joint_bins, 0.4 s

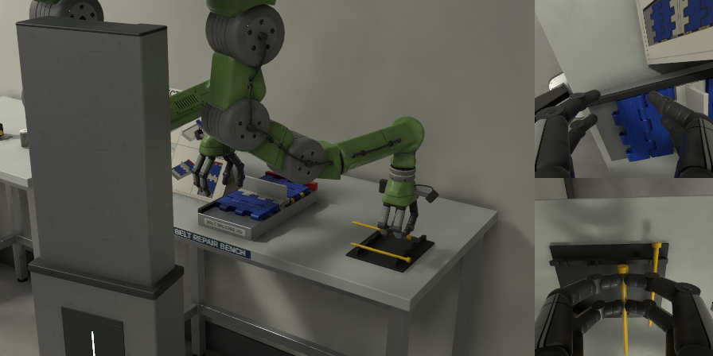R joints 35 -7 50 53 141 118 -62, 436 -442 52, 0 0 -100, -98 20 0, 1, tips 18 -9 130, 18 8 130, -18 8 130, -18 -8 130. L joints -20 -15 65 49 138 122 -50, 473 52 91, 0 0 -100, 88 -47 0, 60, tips 18 38 146, 18 -38 147, -18 -44 147, -18 60 147. Torso joints 847. Base. Camera -1158 -752 795, 87 35 -35, 38 -92 1

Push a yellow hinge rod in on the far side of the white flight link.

87 109 131 148 124 135 166 0 128 128 128 128 128 128 128 128 128 128 128 128 128 128 128 128 128 128 128 120 128 128 128 128 128 128 128 128 128 128 128 128 128 128 128 128
